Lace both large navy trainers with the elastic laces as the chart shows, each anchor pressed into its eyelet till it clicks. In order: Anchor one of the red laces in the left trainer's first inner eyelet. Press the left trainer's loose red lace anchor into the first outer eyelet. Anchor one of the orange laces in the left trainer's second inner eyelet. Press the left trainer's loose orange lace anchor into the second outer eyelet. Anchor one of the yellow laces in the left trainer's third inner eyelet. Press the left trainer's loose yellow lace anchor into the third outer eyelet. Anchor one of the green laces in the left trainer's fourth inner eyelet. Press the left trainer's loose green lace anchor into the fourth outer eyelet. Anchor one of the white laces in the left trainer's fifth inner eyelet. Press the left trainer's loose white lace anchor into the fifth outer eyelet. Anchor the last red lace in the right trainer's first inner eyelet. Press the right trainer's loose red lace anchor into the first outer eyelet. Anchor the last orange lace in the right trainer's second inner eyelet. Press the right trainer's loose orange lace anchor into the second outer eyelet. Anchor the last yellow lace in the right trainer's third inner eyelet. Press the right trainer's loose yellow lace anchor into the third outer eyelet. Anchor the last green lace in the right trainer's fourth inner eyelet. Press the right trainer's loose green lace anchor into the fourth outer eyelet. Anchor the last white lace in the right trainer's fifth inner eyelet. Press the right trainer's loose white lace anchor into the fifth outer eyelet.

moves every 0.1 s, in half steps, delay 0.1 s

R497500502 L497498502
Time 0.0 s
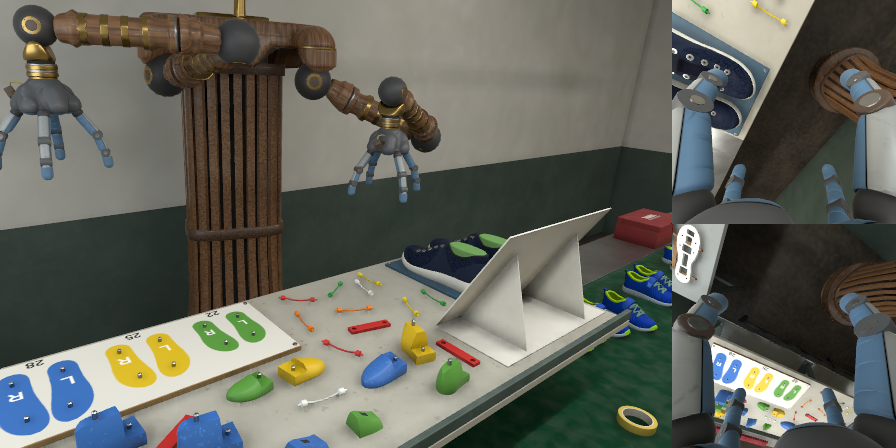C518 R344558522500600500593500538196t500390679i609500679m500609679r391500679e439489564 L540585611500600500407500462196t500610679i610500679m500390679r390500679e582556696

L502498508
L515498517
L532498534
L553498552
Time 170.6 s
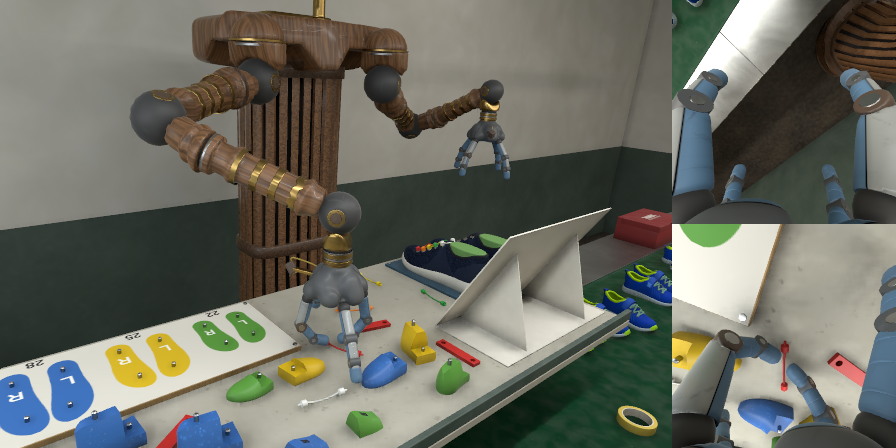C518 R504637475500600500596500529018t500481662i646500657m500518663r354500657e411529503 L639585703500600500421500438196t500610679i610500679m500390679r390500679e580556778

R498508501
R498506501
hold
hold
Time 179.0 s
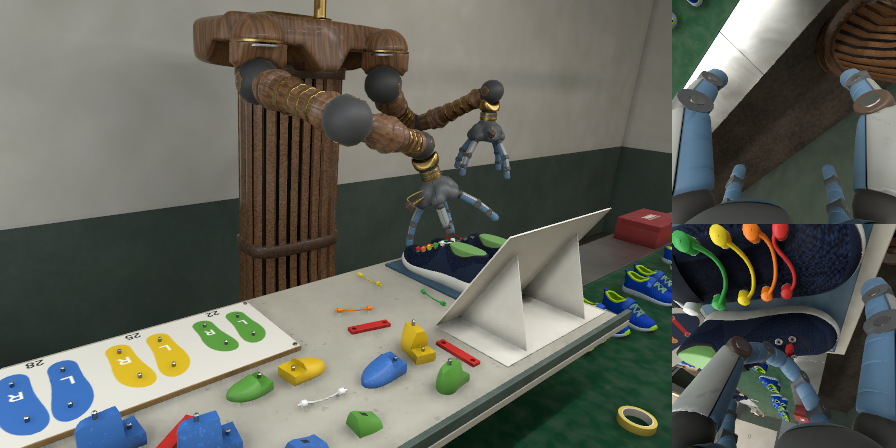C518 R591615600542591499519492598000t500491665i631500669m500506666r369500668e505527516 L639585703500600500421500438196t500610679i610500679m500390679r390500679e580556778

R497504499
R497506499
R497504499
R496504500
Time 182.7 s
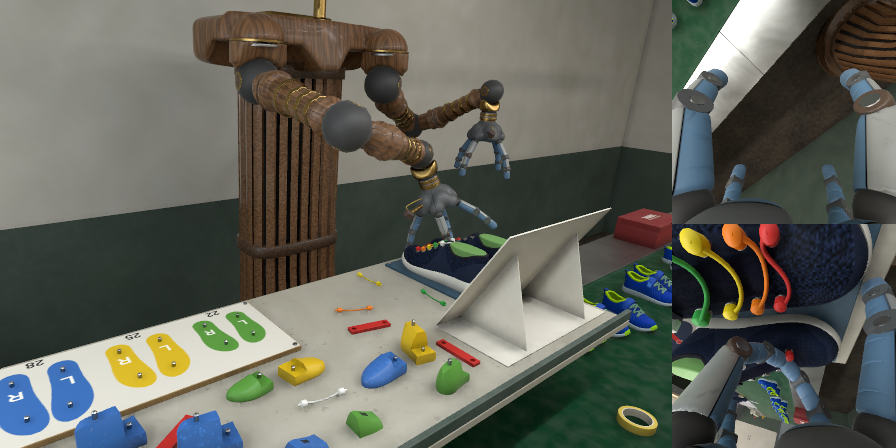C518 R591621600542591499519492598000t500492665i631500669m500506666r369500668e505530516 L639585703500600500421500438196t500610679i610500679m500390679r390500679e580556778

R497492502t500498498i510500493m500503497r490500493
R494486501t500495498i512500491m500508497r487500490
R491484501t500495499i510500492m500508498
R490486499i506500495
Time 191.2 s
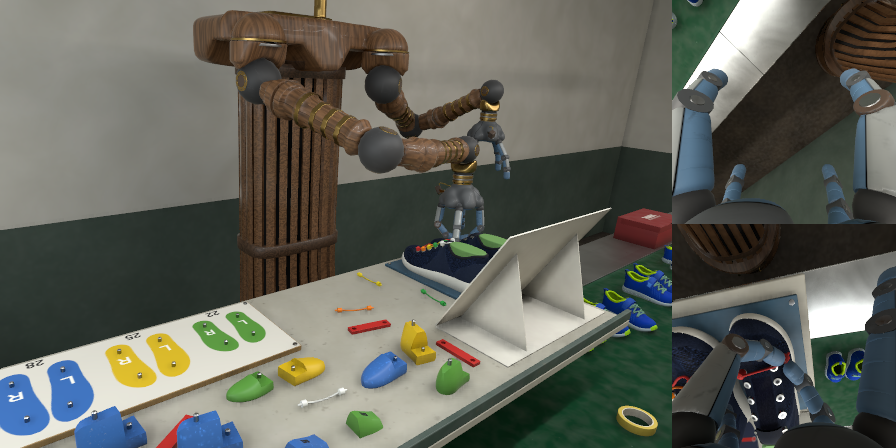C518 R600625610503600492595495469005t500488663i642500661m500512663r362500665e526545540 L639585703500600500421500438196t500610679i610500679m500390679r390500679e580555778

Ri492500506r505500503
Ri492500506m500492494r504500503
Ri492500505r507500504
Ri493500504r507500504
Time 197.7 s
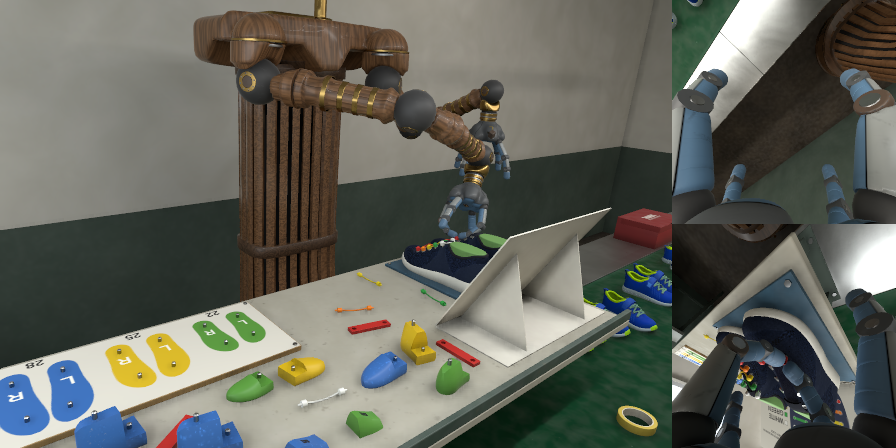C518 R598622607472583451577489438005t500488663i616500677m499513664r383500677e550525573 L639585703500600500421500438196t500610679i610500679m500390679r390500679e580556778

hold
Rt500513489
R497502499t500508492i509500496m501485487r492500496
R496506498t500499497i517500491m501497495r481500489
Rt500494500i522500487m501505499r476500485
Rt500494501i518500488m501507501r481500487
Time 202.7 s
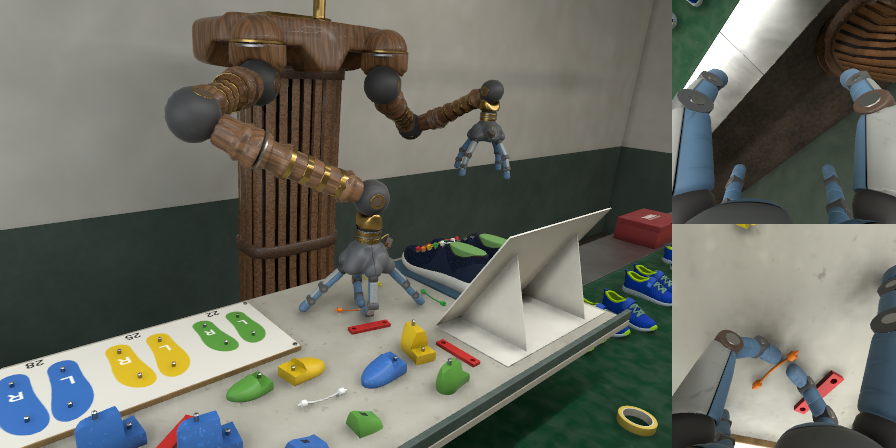C518 R522640517500600500522500402017t500481663i646500657m500518663r354500657e429526498 L639585703500600500421500438196t500610679i610500679m500390679r390500679e580556778

Rt500505500m500495500
Rt500505500
Rt500505500m500495500
Rt500505500m500495500
Rt500505500m500495500
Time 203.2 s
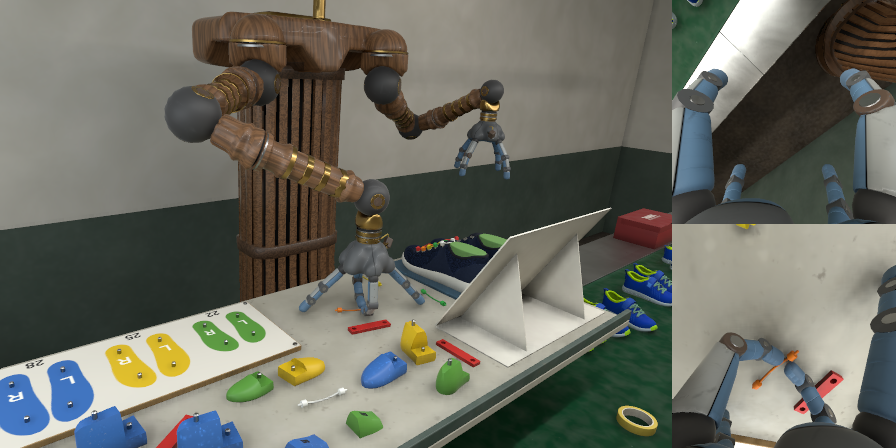C518 R522640517500600500522500402008t500487663i646500657m500514663r354500657e429526498 L639585703500600500421500438196t500610679i610500679m500390679r390500679e580556778

Rt500505500m500495500
Rt500501499m500499499
Rt500503498i497500502m500496497r503500502
Rt500504497i493500506m500494496r508500506
Ri492500506r508500506
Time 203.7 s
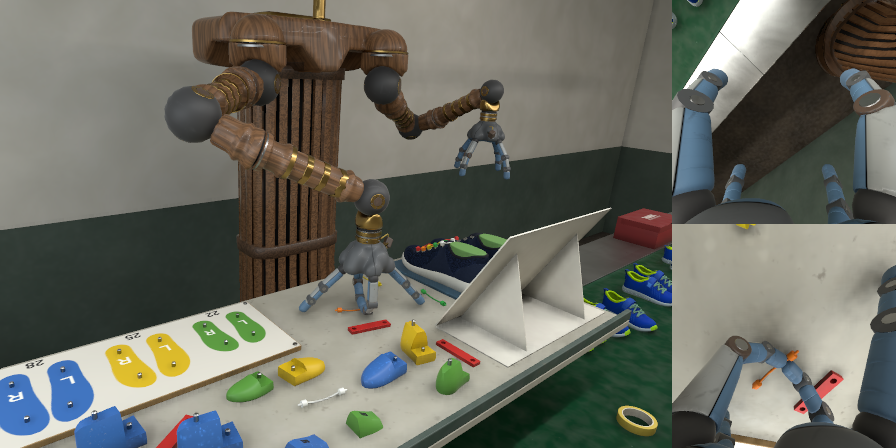C518 R522640517500600500522500402000t500491663i646500658m500509663r354500657e429526498 L639585703500600500421500438196t500610679i610500679m500390679r390500679e580556778

Ri492500506r507500506
Ri492500506r507500505
Ri492500505r508500505
R496500500i492500505r508500505
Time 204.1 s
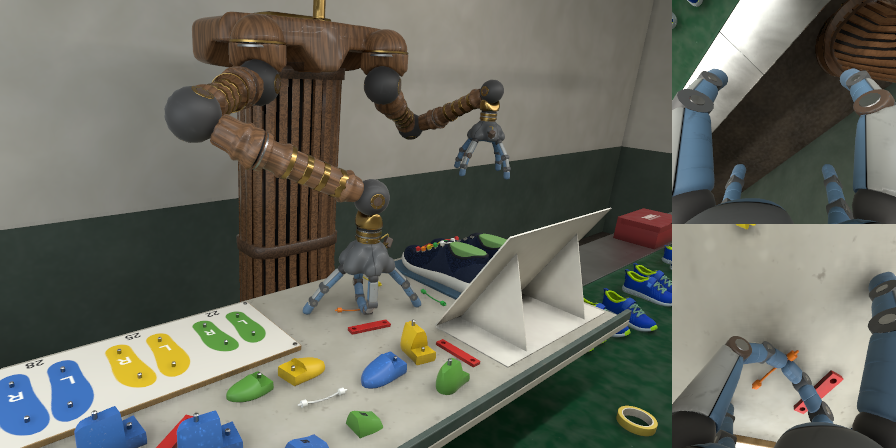C518 R522639517500600500522500402000t500492663i637500665m500509663r364500665e429526498 L639585703500600500421500438196t500610679i610500679m500390679r390500679e580556778

Ri492500505r507500505
Ri492500505r506500504
Rr507500504
Rr508500505
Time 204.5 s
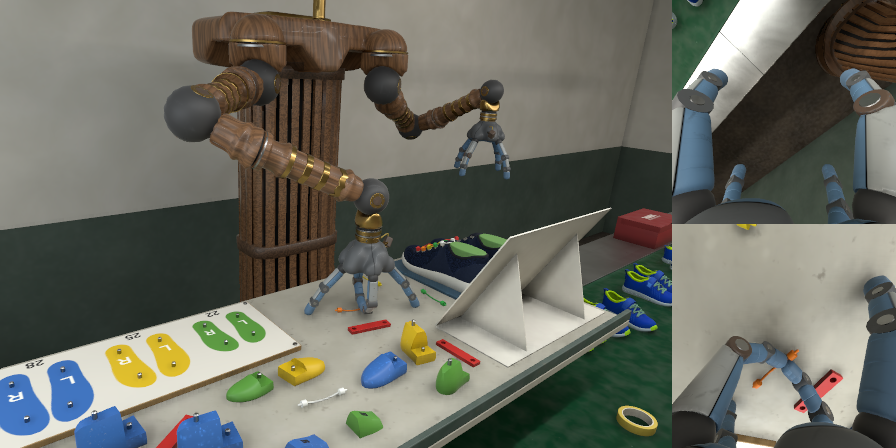C518 R522639517500600500522500402000t500492663i633500667m500509663r368500668e429525498 L639585703500600500421500438196t500610679i610500679m500390679r390500679e580556778

hold
R497498499r506500504e504496500
R497490499t500503498m500496497e502490499
R496478500r505500503e499482498
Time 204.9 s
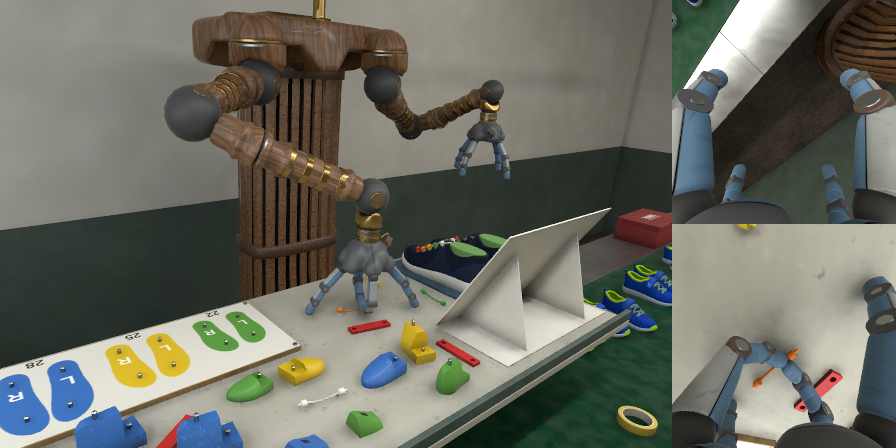C518 R522639517500600500522500402000t500492663i631500668m500509663r370500669e429525498 L639585703500600500421500438196t500610679i610500679m500390679r390500679e580556778

R491464501r501500501e495474499
R488456500i501500500r499500499
R486458499i502500499r497500499
R489472497t500502498i503500499r497500498
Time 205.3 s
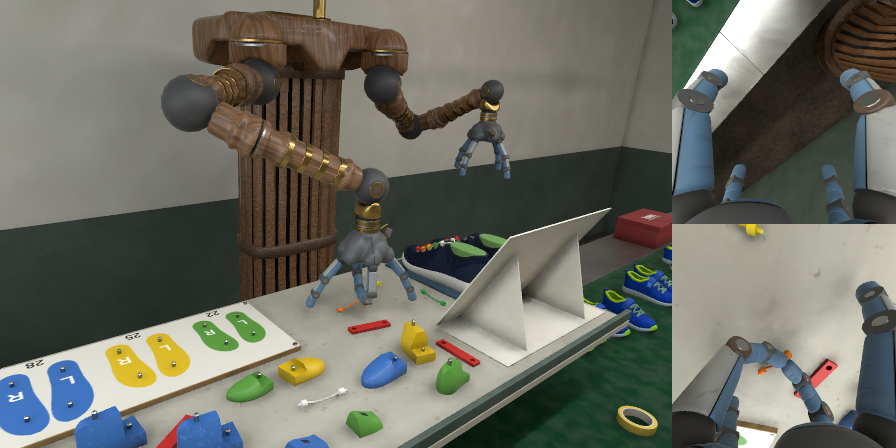C518 R521632517500600500522500402000t500492663i627500671m500509663r374500672e427519498 L639585703500600500421500438196t500610679i610500679m500390679r390500679e580556778

Ri503500498r497500498
R497498499
R498500501r498500499
Ri501500499
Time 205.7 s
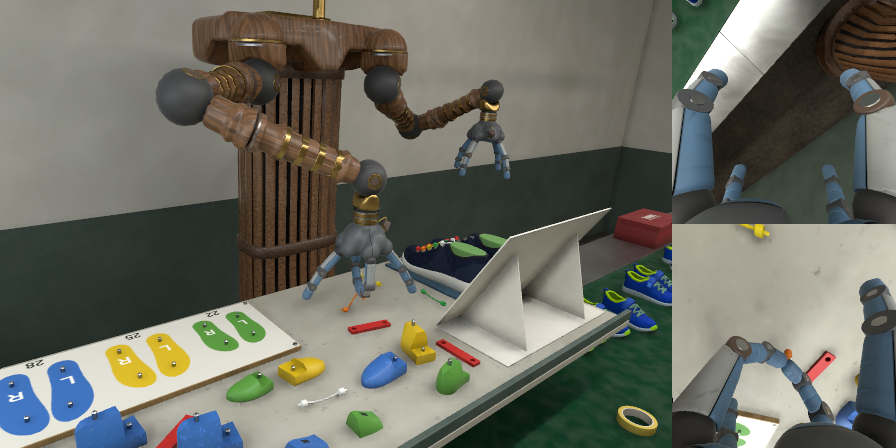C518 R520628517500600500522500402000t500492663i630500670m500509663r371500670e425517498 L639585703500600500421500438196t500610679i610500679m500390679r390500679e580556778

hold
hold
R496488500
R495474503500498500500
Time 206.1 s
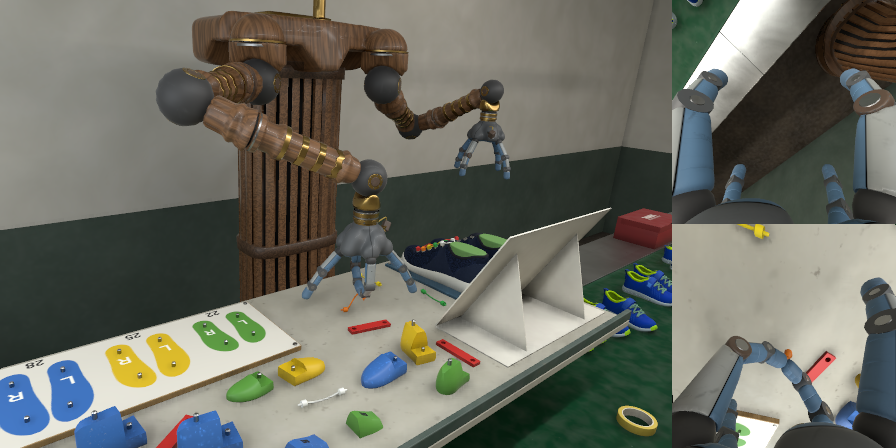C518 R520628517500600500522500402000t500492663i631500669m500509663r369500669e426517498 L639585703500600500421500438196t500610679i610500679m500390679r390500679e580556778

R499460514499488498500
R508454533495476496500e511464498
R524456556494458494500e532462495
R541462576493444492500e552474494
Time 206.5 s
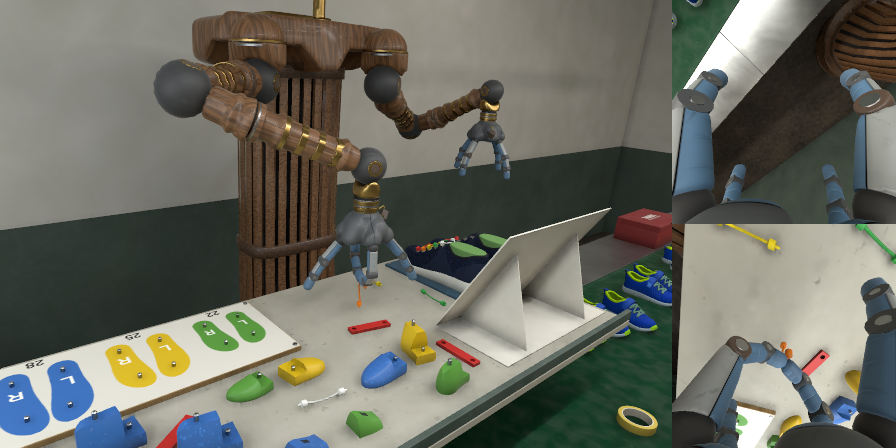C518 R521621520502600498531498405000t500492663i631500669m500509663r369500669e425512498 L639585703500600500421500438196t500610679i610500679m500390679r390500679e580556778

R548466583490438492500e561478493
R548468588489438490500e565482496
R547466586489438490500e569480498
R544468585492436491500m500497498e568482501
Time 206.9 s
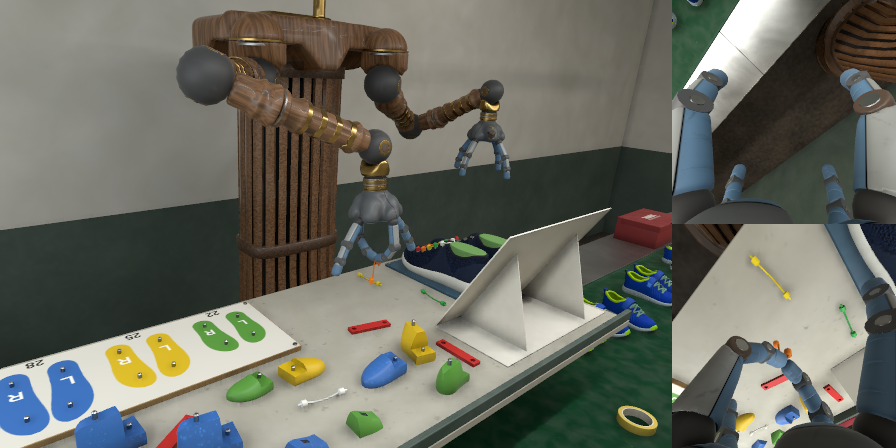C518 R531613537510599493569489428000t500492663i631500668m500509663r369500669e438506497 L639585703500600500421500438196t500610679i610500679m500390679r390500679e580556778

R546468584492436491500e572478503
R546468584490436492500e579478506
R549470585489436490500e581476510
R552474583489438490500e584480515
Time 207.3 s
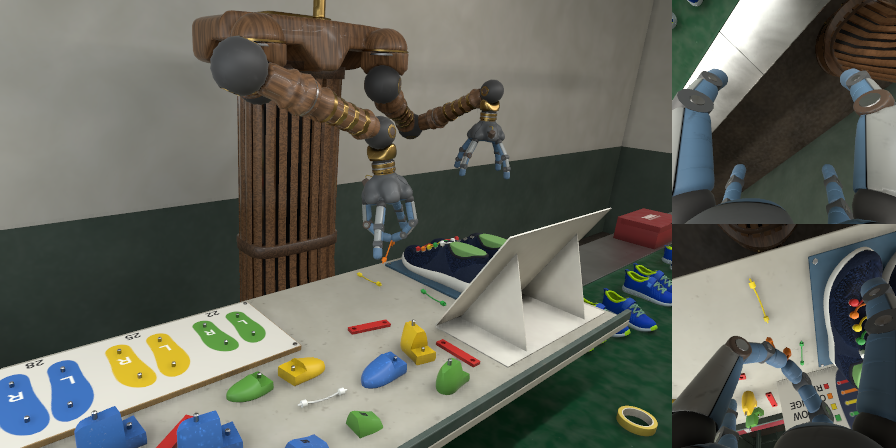C518 R542606556519598493593480471000t500492663i631500668m500509663r369500669e455501497 L639585703500600500421500438196t500610679i610500679m500390679r390500679e580556778

R560478576486438492500e595480522
R569482568481440492500e607478531
R576486564479440492500e609478537
R579490562476440491500e609478546
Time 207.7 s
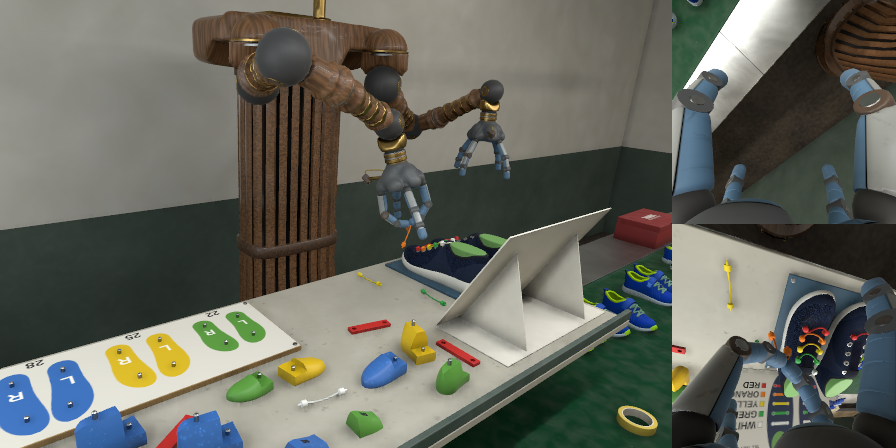C518 R554602571527596493596474513000t500492663i631500668m500509663r369500669e476496502 L639585703500600500421500438196t500610679i610500679m500390679r390500679e580556778

R578492560474440492500e602478549
R577490559474442492500e596478554
R579490557476442491500e584478554
R582490558476442491500e578476556
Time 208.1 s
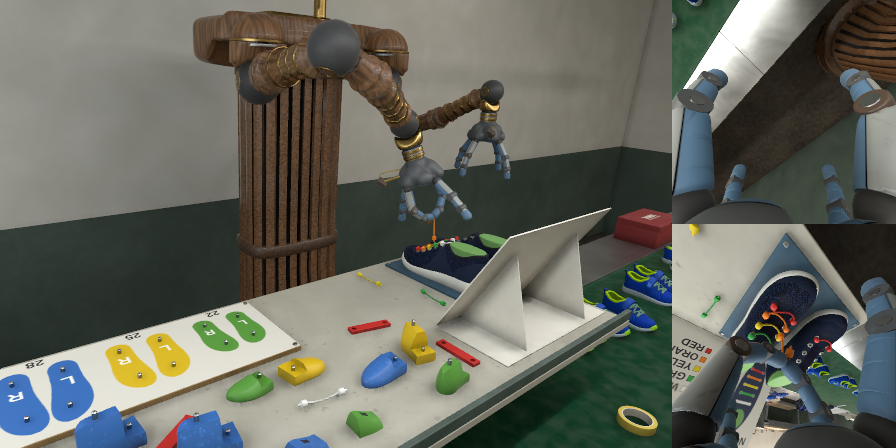C518 R575600586537592490574478564000t500492663i631500668m500509663r369500669e499491513 L639585703500600500421500438196t500610679i610500679m500390679r390500679e580556778

R581494554477444493500e572482557
R580496548480450494500e563486553
R574506535487464498500
R567516523494478506500
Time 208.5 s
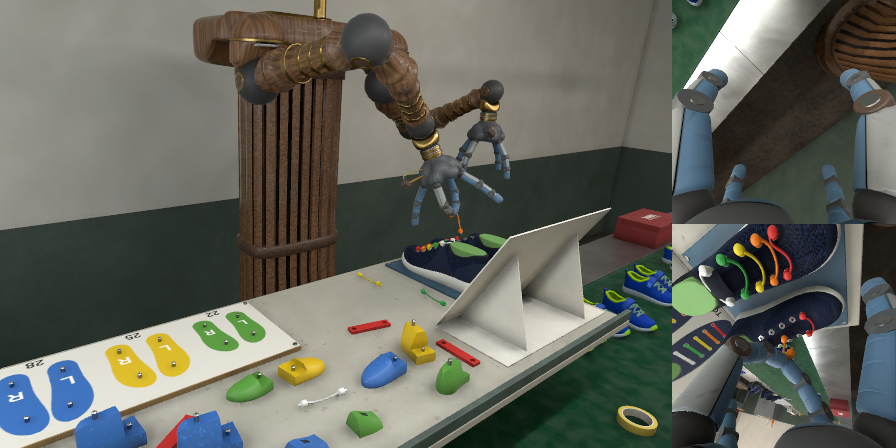C518 R594599598545589491540489591000t500492663i631500668m500509663r369500669e515486525 L639585703500600500421500438196t500610679i610500679m500390679r390500679e580556778

R550528510500488516500
R528536500506494522500
R504540495508498516500e514522508
R489538493504500507500
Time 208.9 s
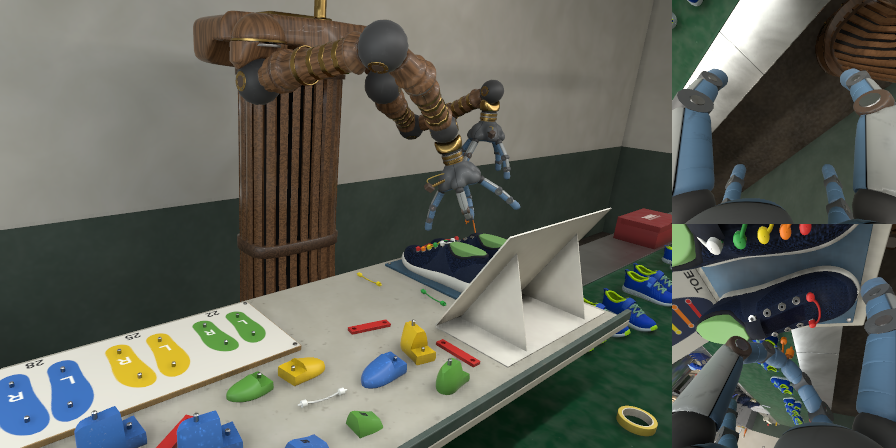C518 R606605601536593495529494595000t500492663i631500668m500509663r369500669e523489532 L639585703500600500421500438196t500610679i610500679m500390679r390500679e580556778

R477530493499500498500
R470522490498502492500
R466514486497502488500
R465510484496502486500
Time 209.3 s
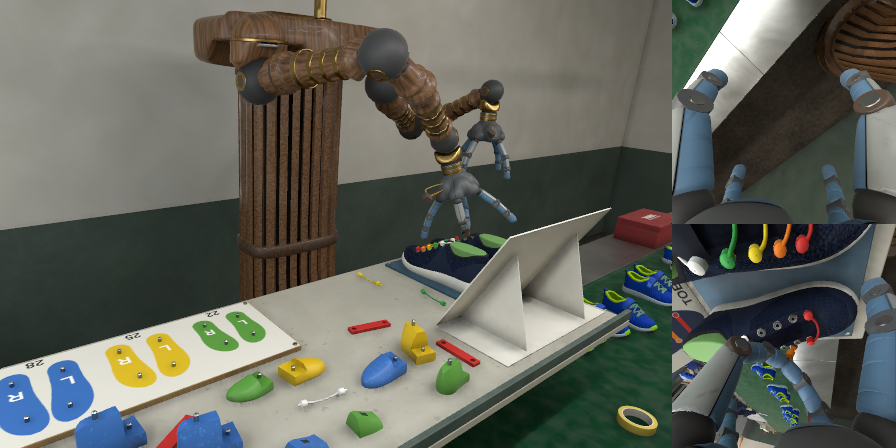C518 R603612599534594496529493595000t500492663i631500668m500509663r369500669e522493531 L639585703500600500421500438196t500610679i610500679m500390679r390500679e580556778

R467506485495500484500
R471506487496500486500e486510485
R476504491497502490500e492508491
R485500495498502492500
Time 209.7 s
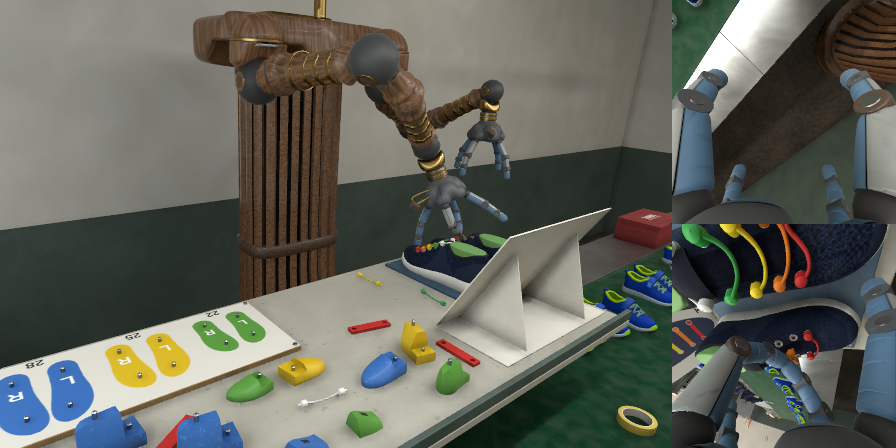C518 R596614596544589493529493595000t500492663i631500668m500509663r369500669e518496525 L639585703500600500421500438196t500610679i610500679m500390679r390500679e580556778

R490500499
hold
hold
hold
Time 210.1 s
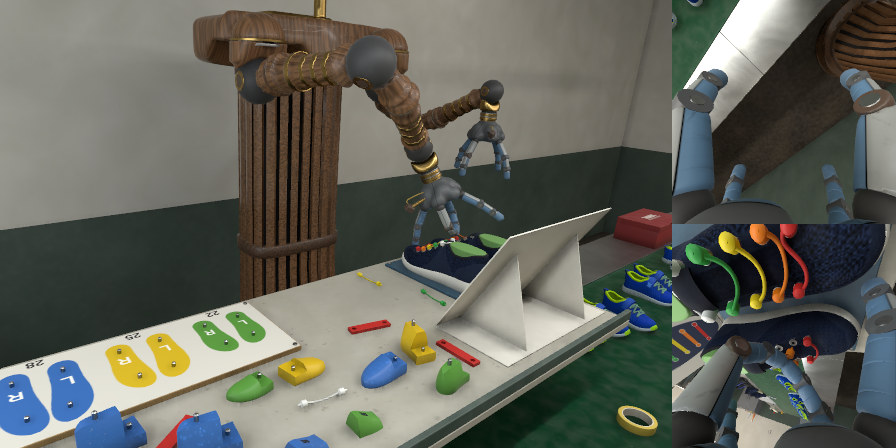C518 R594614595547588492530493595000t500492663i631500668m500509663r369500669e516497524 L639585703500600500421500438196t500610679i610500679m500390679r390500679e580556778

hold
R498500501
R500504500
R502506499
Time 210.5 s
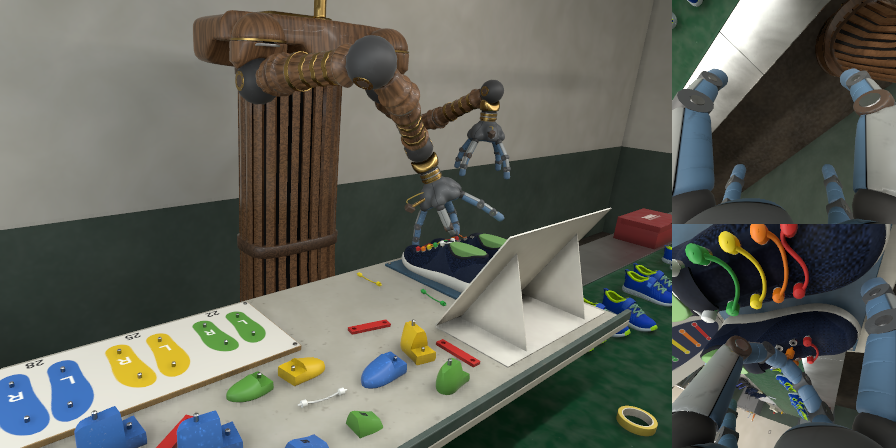C518 R594614595547588492530493595000t500492663i631500668m500509663r369500669e516497524 L639585703500600500421500438196t500610679i610500679m500390679r390500679e580556778

R502504499
R498504501
R496504500
R497504499
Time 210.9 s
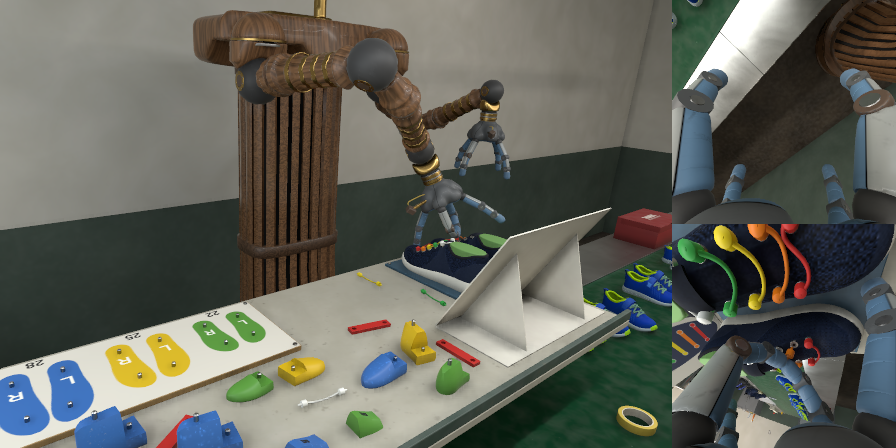C518 R595616595547588492530493595000t500492663i631500668m500509663r369500669e517498524 L639585703500600500421500438196t500610679i610500679m500390679r390500679e580556778

R497502499
R494500501
R489500502
R489500502
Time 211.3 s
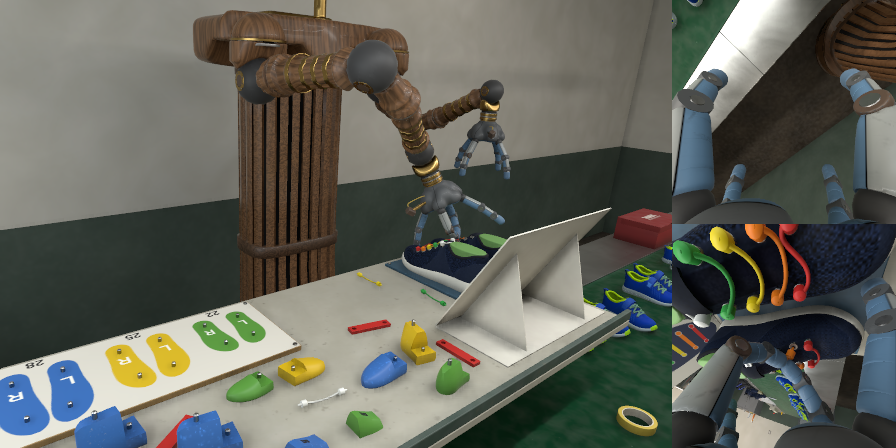C518 R595617595547588492530493595000t500492663i631500668m500509663r369500669e517499524 L639585703500600500421500438196t500610679i610500679m500390679r390500679e580556778

R489500502
R489500502
R488500500
R490502499
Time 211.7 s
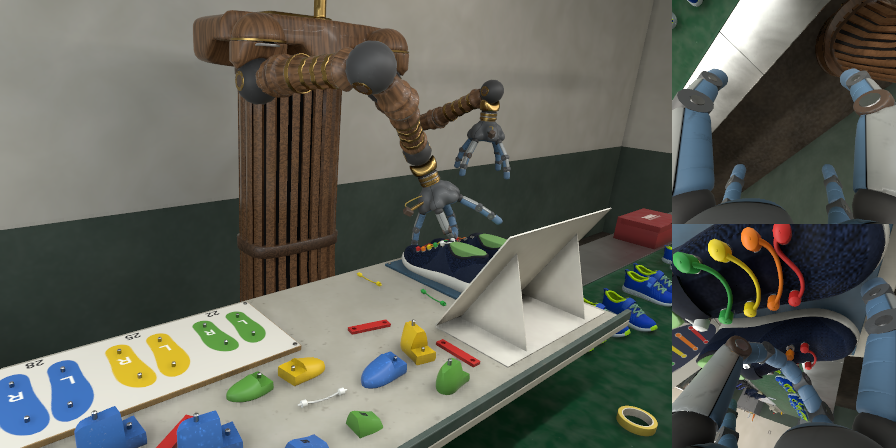C518 R593617595547588492530493595000t500492663i631500668m500509663r369500669e516500524 L639585703500600500421500438196t500610679i610500679m500390679r390500679e580556778

R493502500
R497500502
R501498502
hold
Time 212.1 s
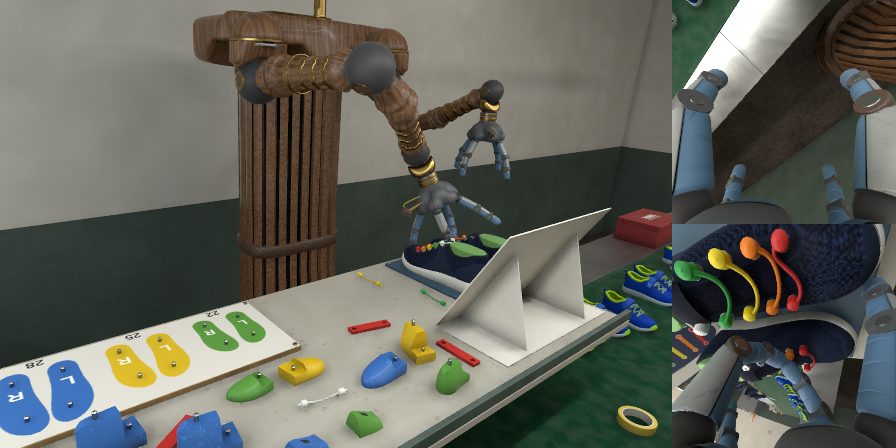C518 R592617595547588492530493595000t500492663i631500668m500509663r369500669e516500523 L639585703500600500421500438196t500610679i610500679m500390679r390500679e580556778

hold
hold
hold
hold
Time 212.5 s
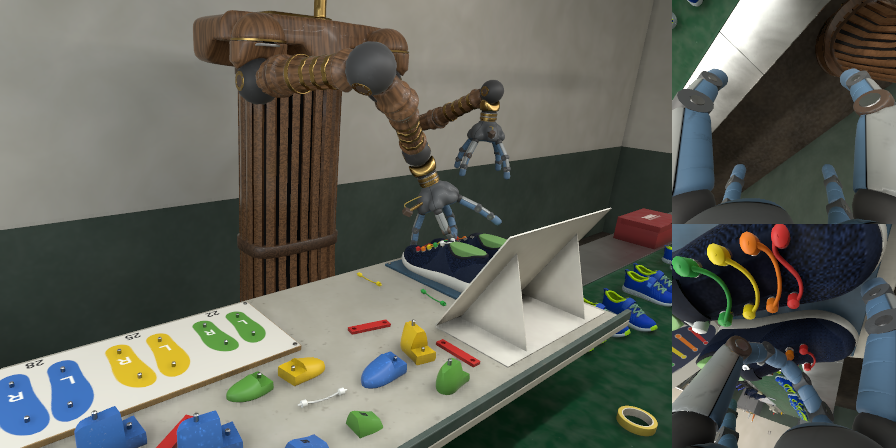C518 R593617595547588492530493595000t500492663i631500668m500509663r369500669e516500523 L639585703500600500421500438196t500610679i610500679m500390679r390500679e580556778

R499502498
R499506498
R499508498
R501508497
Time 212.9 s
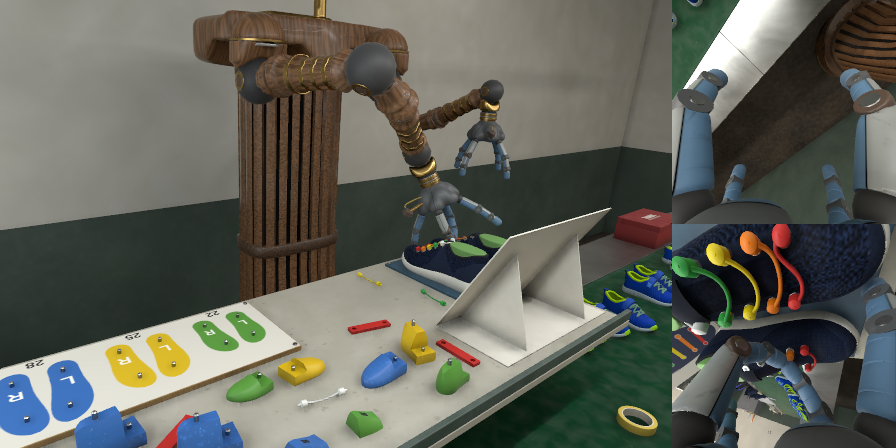C518 R593618595547588492530493595000t500492663i631500668m500509663r369500669e516501523 L639585703500600500421500438196t500610679i610500679m500390679r390500679e580556778

R502508499
R500508500
hold
hold
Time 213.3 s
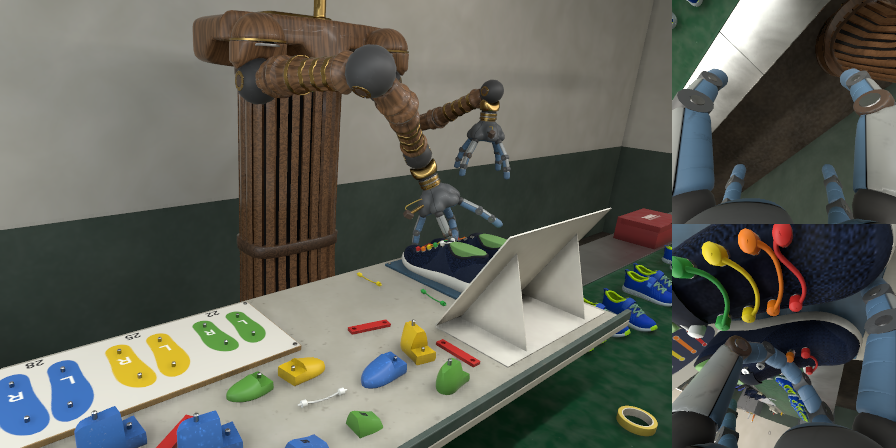C518 R594619594547588492530493595000t500492663i631500668m500508662r369500669e516502523 L639585703500600500421500438196t500610679i610500679m500390679r390500679e580556778

hold
Rt500502499i502500499r499500499
R497502502t500499499i507500496m500500499r493500495e506496506
R494496501t500496500i511500493m500504500r488500491
R492488502t500495501i512500491m500505501r487500490
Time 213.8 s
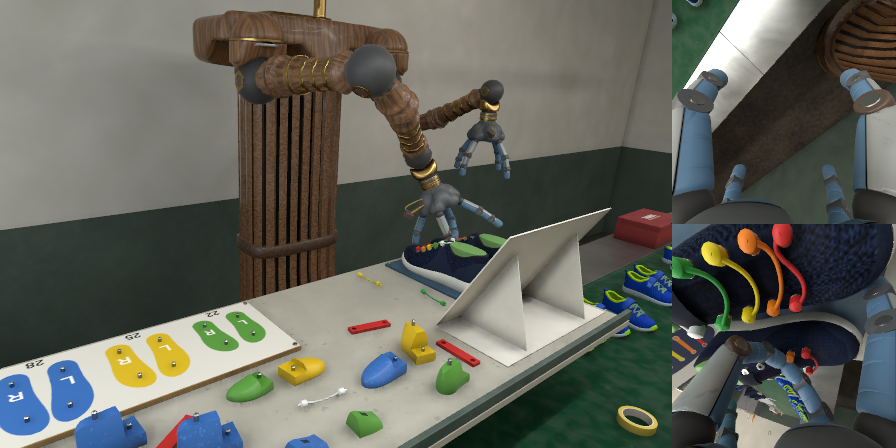C518 R594619594547588492530493595000t500491662i634500667m500509662r367500668e517501524 L639585703500600500421500438196t500610679i610500679m500390679r390500679e580556778

R491482501t500495501m501505501
R489482502
R487490506t500499500m500501500
R487496506
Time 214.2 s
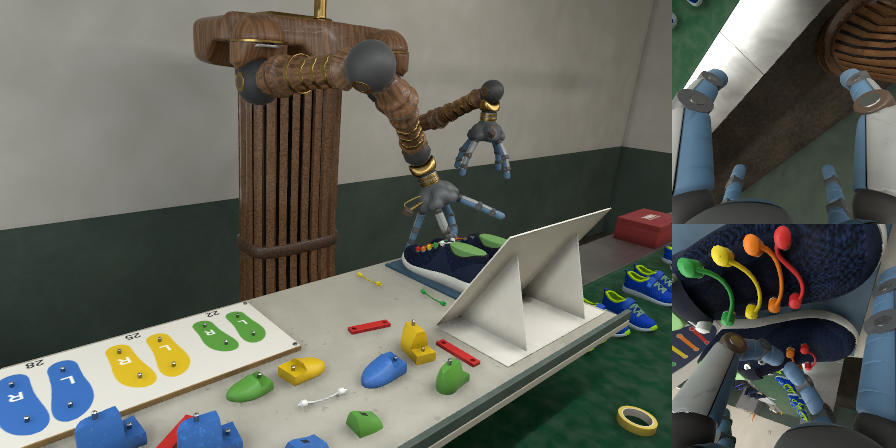C518 R593616595547588492530493595009t500486663i644500659m500514663r355500658e516499523 L639585703500600500421500438196t500610679i610500679m500390679r390500679e580556778

Rt500501500
hold
hold
hold
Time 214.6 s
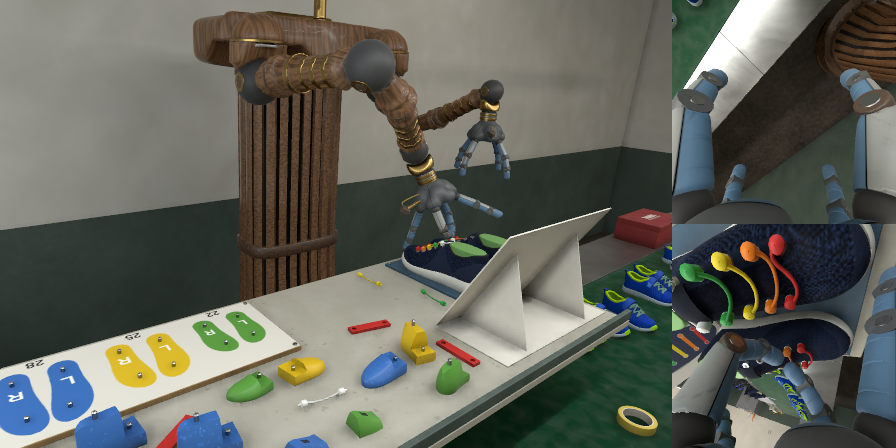C518 R591616595547588492530493595008t500486663i645500659m500514663r355500658e516499523 L639585703500600500421500438196t500610679i610500679m500390679r390500679e580556778

R494500501t500504500m500496500
R491502501t500505500m500495500
R491504501t500505500m500495500
R492506502t500505500m500495500
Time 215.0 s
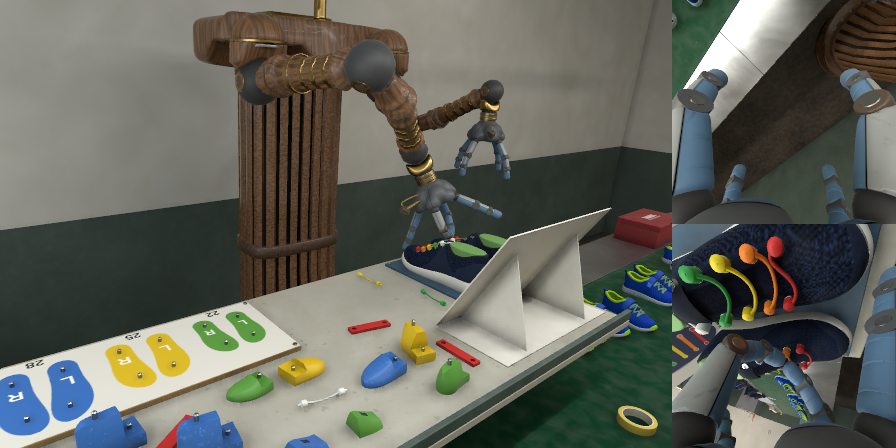C518 R591616596547588492530493595002t500490663i645500659m500511663r355500658e516499523 L639585703500600500421500438196t500610679i610500679m500390679r390500679e580556778

R497508502t500503498i500500499m500494496r501500501
R500508500t500509492i497500502m500486488r506500505
R502506499t500514487i494500505m500478480r508500506
R503506501t500515487i494500505m500477479r508500506
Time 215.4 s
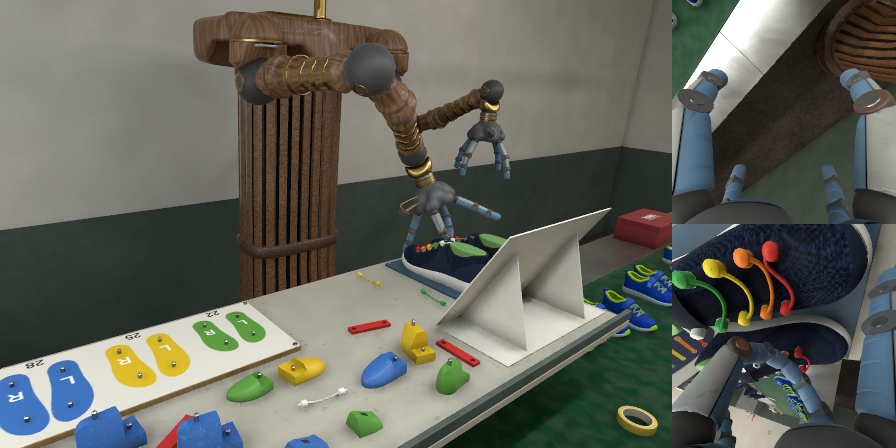C518 R590618596547588492530493595000t500493662i641500662m500508662r356500659e516501523 L639585703500600500421500438196t500610679i610500679m500390679r390500679e580556778

R503506501i495500504m500477481r508500506
R504508500t500514489i495500503r508500505
R503510498i495500503r508500505
R503512498r508500505
